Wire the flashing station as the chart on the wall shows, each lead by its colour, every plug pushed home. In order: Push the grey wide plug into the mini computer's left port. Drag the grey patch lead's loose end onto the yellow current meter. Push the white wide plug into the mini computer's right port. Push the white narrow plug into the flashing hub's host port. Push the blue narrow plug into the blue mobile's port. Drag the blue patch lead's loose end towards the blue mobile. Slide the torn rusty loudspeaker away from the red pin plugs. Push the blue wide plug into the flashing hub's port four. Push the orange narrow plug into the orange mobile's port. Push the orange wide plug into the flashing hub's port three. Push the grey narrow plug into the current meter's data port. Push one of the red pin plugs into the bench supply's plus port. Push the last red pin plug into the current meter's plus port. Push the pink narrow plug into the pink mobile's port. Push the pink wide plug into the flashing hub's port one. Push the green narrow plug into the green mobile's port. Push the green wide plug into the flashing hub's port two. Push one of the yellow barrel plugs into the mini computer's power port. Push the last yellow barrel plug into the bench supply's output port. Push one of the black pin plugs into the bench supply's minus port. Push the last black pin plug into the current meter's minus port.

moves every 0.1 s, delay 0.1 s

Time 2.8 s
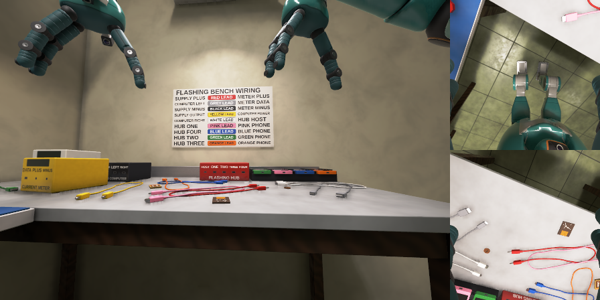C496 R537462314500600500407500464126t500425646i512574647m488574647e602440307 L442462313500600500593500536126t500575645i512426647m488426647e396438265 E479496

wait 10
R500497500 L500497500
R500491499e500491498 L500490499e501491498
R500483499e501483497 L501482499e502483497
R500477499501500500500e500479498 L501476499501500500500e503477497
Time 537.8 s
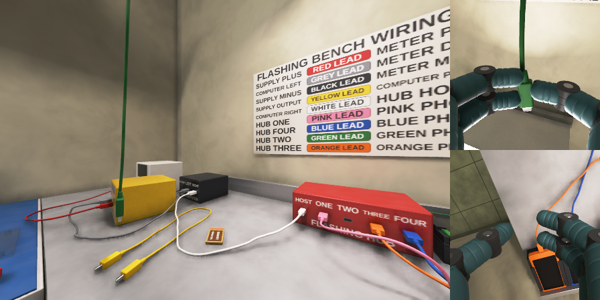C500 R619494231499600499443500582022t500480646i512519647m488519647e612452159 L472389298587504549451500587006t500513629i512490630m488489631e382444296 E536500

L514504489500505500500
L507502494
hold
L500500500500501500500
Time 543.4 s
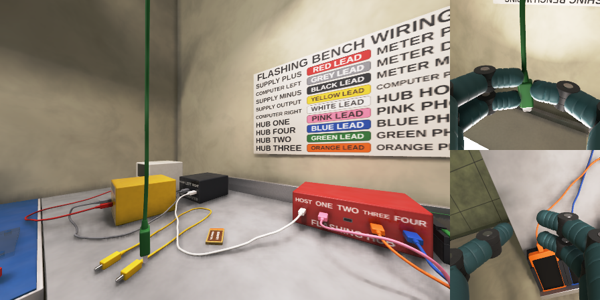C500 R619494231499600500443500582022t500480646i512519647m488519647e612452159 L478391293590504544456500590006t500513629i512491630m488489631e382443295 E536500

hold
hold
hold
hold
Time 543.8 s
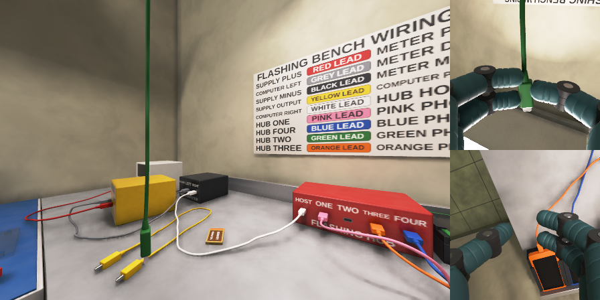C500 R619494231499600500443500582022t500480646i512519647m488519647e612452159 L478391293590504544456500590006t500513629i512491630m488489631e382443295 E536500

hold
hold
hold
hold
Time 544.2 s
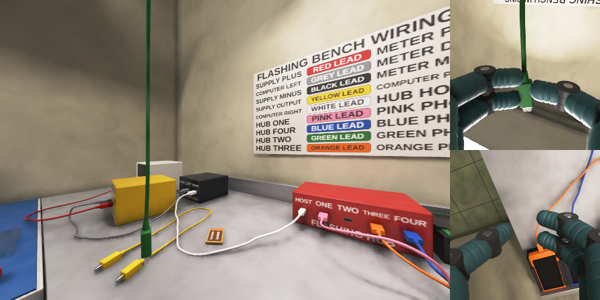C500 R619494231499600500443500582022t500480646i512519647m488519647e612452159 L478391293590504544456500590006t500513629i512491630m488489631e382443295 E536500

hold
hold
hold
L500504500
L501510500500501501500
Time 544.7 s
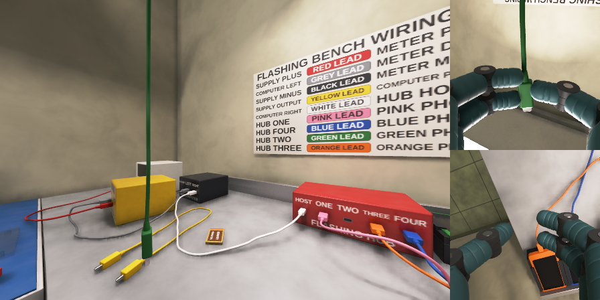C500 R619494231499600500443500582022t500480646i512519647m488519647e612452159 L478391293590504544456500590006t500513629i512491630m488489631e382444296 E536500

L502517500499503501500
L504521499499503501500
L505522498500503502500
L504521498499504502500
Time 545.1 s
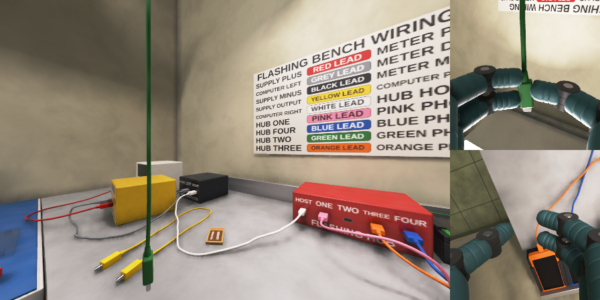C500 R619494231499600499443500582022t500480646i512519647m488519647e612452159 L479400292592505540460500592006t500513629i512491630m488489631e394448315 E536500

L506519497499505502500
L510517497499505503500
L518516497499507504500
L525515498499510505500e520506515
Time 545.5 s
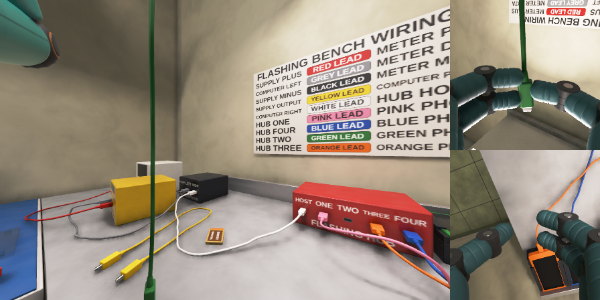C500 R619494231499600499442500582022t500480646i512519647m488519647e612452159 L482407291594509533467500594006t500513629i512491630m488489631e402450323 E536500

L527513499499511506500
L528513498499512506500
L528514498499512506500
L528515498499511506500
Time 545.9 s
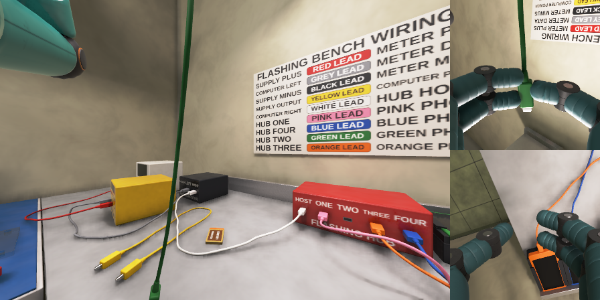C500 R619494231499600499443500582022t500480646i512519647m488519647e612452159 L496414290597519514486499599006t500513629i512491630m488489631e413454330 E536500

L528515499499511506500
L529515499499511506500e526508513
L530517499499507506500e524504510
L531520498500504507500e522499507
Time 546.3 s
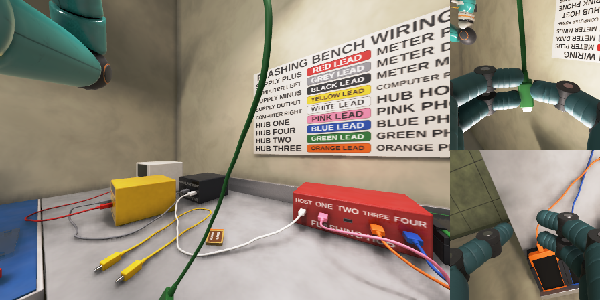C500 R619494231500600500443500582022t500480646i512519647m488519647e612452159 L509421289596528500500500600006t500513629i512491630m488489631e423456335 E536500

L530523497500501508500e523495505
L529522496500500508500
L530523498500500509500
L531521499500500509500
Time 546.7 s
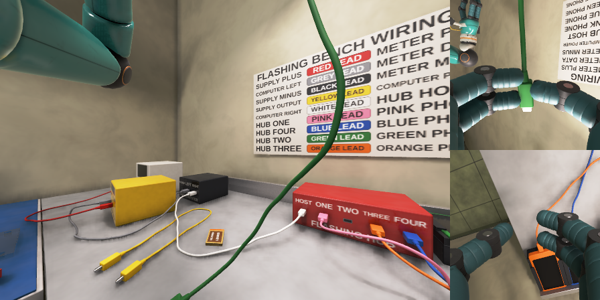C500 R619495231499600499443500582022t500480646i512519647m488519647e612452159 L521431288592539498502500600006t500513629i512491630m488489631e431455337 E536500

L530522499500500508500
L528523498500500508500
L526523499500500508500
L526524501500499508500
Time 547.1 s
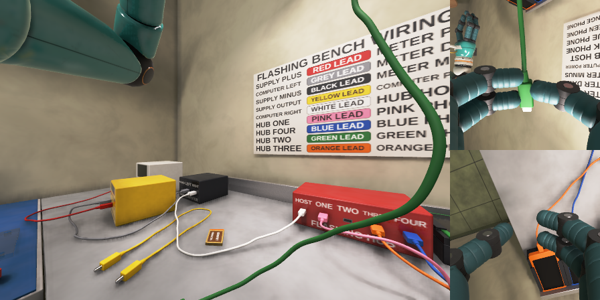C500 R619494231499600499443500582022t500480646i512519647m488519647e612452159 L535442287586552498502500600006t500513629i512491630m488489631e447453338 E536500

L526526501500498509500
L525527500499497510500
L524529500499496511500
L524530500499494511500
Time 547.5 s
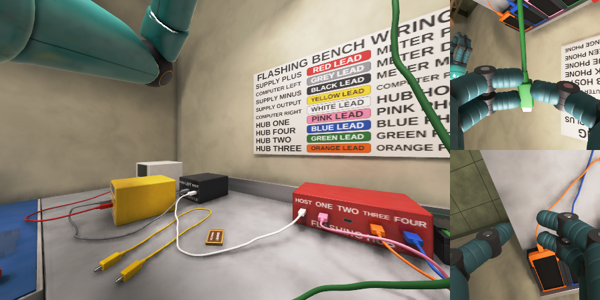C500 R619494231499600499443500582022t500480646i512519647m488519647e612452159 L545453287578562500498501600006t500513629i512491630m488489631e456454338 E536500

L523530499499493511500
L521530499499494511500
L520531500498494511500
L520532502498494511500
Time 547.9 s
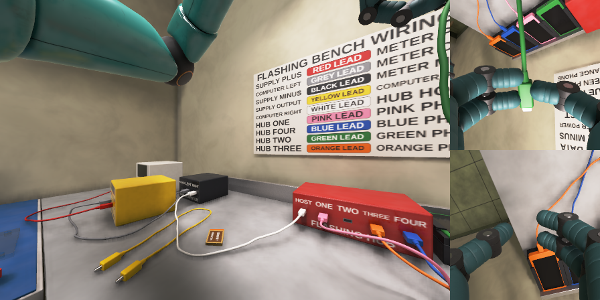C500 R619494231499600499443500582022t500480646i512519647m488519647e612452159 L554467287566575506489502599006t500513629i512491630m488489631e469454335 E536500

L521531502499494511500
L522530501499493511500
L522529501499493511500
L521528502499494510500
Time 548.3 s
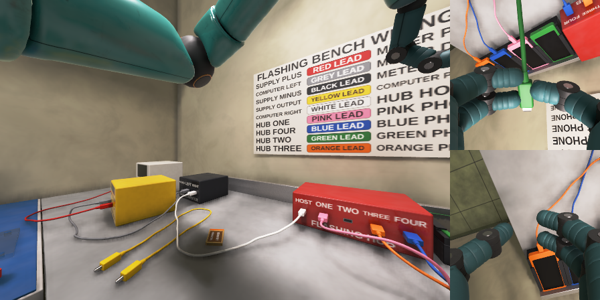C500 R619494231499600499443500582022t500480646i512519647m488519647e612452159 L564481288551585510479501598006t500513629i512491630m488489631e481456331 E536500

L517524502499496508500
L512519501499497506500
L506510500
L501503500500499501500
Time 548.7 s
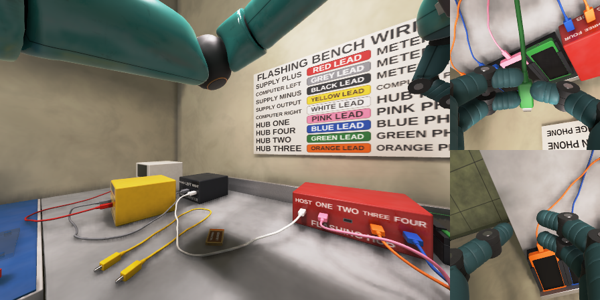C500 R619494231499600499443500582022t500480646i512519647m488519647e612452159 L570491288540591511473500596006t500513629i512491630m488489631e490459327 E536500

hold
hold
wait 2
L503505500499498502500
L506512501497495504500
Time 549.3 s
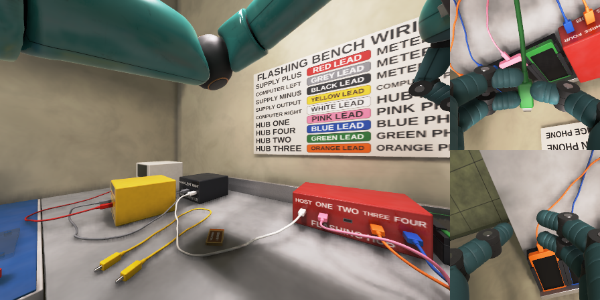C500 R619494231499600500443500582022t500480646i512519647m488519647e612452159 L570491289540591512472500596006t500513629i512491630m488489631e490459327 E536500

L510520502495491507500
L513525504494488510500
L514528504494487511500
L515528504494488510500
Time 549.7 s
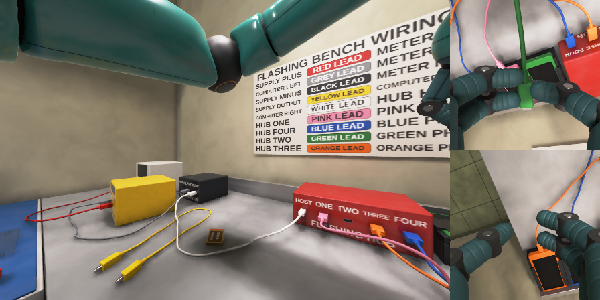C500 R619494231499600499443500582022t500480646i512519647m488519647e612452159 L574499289529595510460503592006t500513629i512491630m488489631e496462323 E536500

L515528504493488510500
L514527504493488511500
L515527503494487511500
L515526502494488510500
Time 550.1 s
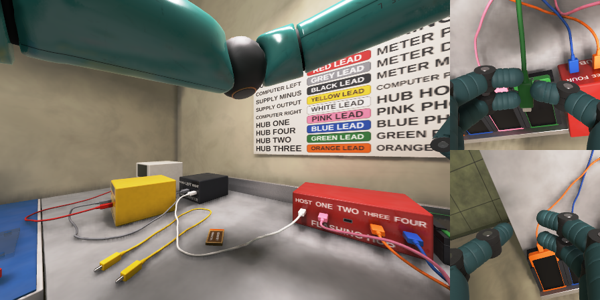C500 R619494231500600499443500582022t500480646i512519647m488519647e612452159 L580513291509600502441503581006t500513629i512491630m488489631e507469314 E536500

L512525501495491507500
L509523501497494505500
L507520503499496503500
L505517503
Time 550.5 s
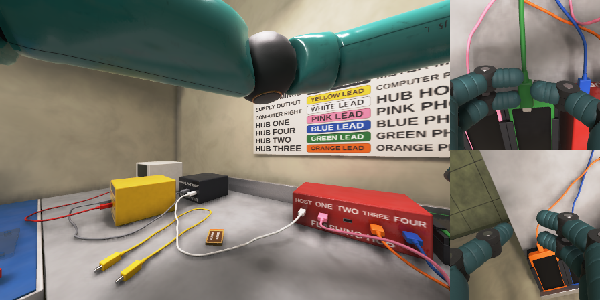C500 R619494231499600499442500582022t500480646i512519647m488519647e612452159 L585522291498600496432502573006t500513629i512491630m488489631e512473308 E536500

L503517503
L501517502
L501517502
L502517503
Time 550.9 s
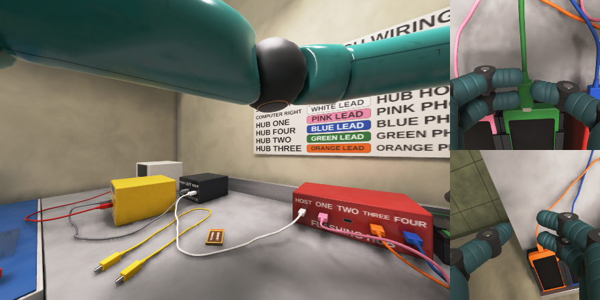C500 R619494231499600500443500582022t500480646i512519647m488519647e612452159 L586530293497600496431501572006t500513629i512491630m488489631e514476306 E536500

L503517503
L502517503
L502514502
L501509502
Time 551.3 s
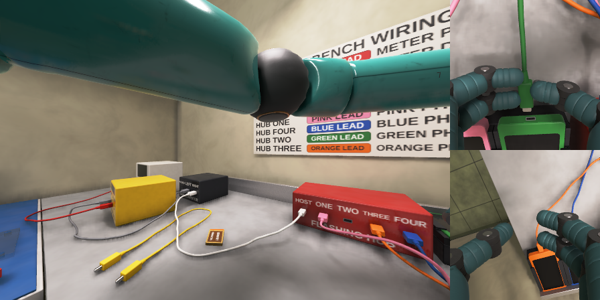C500 R619494231499600500443500582022t500480646i512519647m488519647e612452159 L587538294498600496431501572006t500513629i512491630m488489631e514480305 E536500

L501504502
hold
L500500500
hold
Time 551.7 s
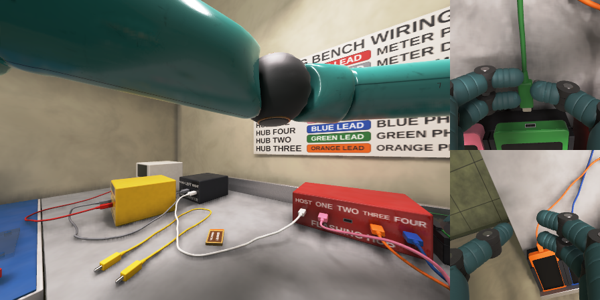C500 R619494231499600500443500582022t500480646i512519647m488519647e612452159 L588540295498600496431501572006t500513629i512491630m488489631e514481305 E536500

L500500501
L502500504499500500500
L504499507499499500500
L506498507
L506499506
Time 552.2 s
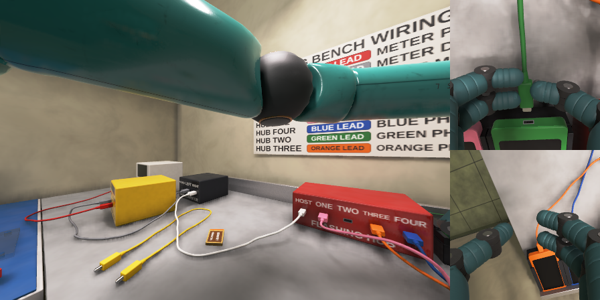C500 R619494231499600499443500582022t500480646i512519647m488519647e612452159 L588540296498600496430502572006t500513629i512491630m488489631e515481304 E536500

L504499504
L501500502
hold
Lt500494497i500504498m500505497
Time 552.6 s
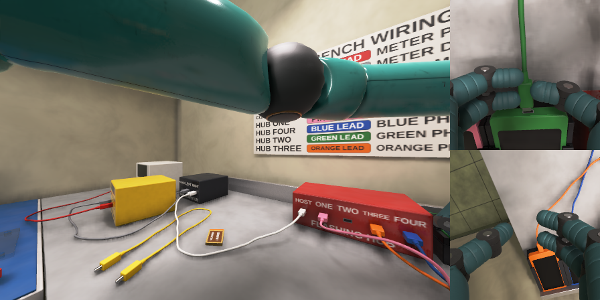C500 R619494231499600499443500582022t500480646i512519647m488519647e612452159 L590540298498600495430502572006t500513629i512491630m488489631e516481302 E536500

hold
L499500500
hold
L499500501
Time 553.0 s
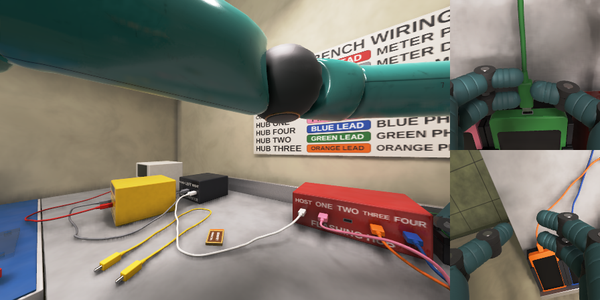C500 R619494231499600500443500582022t500480646i512519647m488519647e612452159 L590540298498600496430502572006t500513629i512491630m488489631e516481302 E536500

L500500502
L501500502
L501500502
L501500502
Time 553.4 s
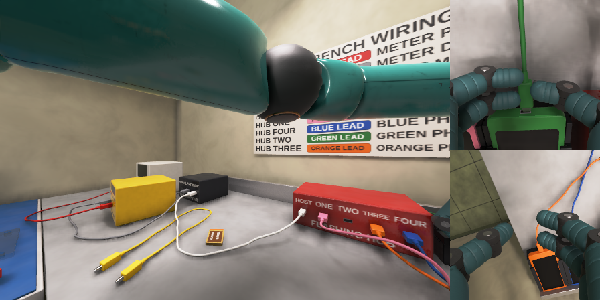C500 R619494231499600500443500582022t500480646i512519647m488519647e612452159 L590540299498600496430502572006t500513629i512491630m488489631e516481302 E536500

L502500503
L503500504
L503500505t500493496i500505497m500506497
L503500505i500506497m500507497
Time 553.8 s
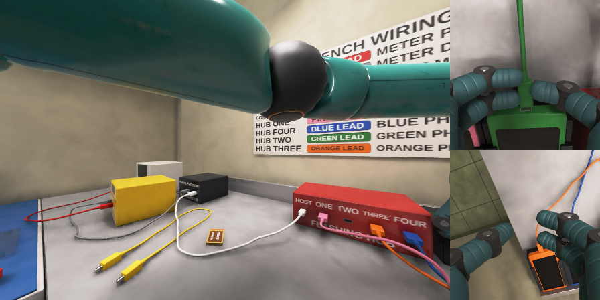C500 R619494231499600500443500582022t500480646i512519647m488519647e612452159 L591540299498600495430502572006t500513629i512490630m488489631e517481301 E536500

L503501506t500492495
L503501506
hold
hold
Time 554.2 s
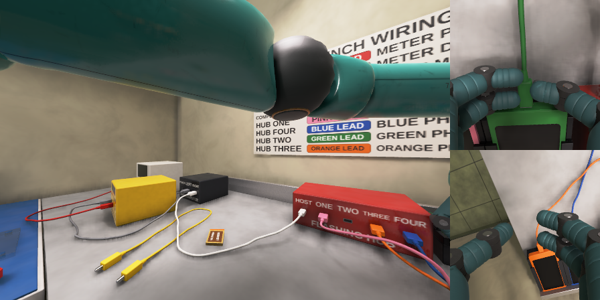C500 R619494231499600500443500582022t500480646i512519647m488519647e612452159 L591540300498600495430502572006t500513629i512490630m488489631e518480299 E536500

L501500503
hold
hold
L502500504
L503500505
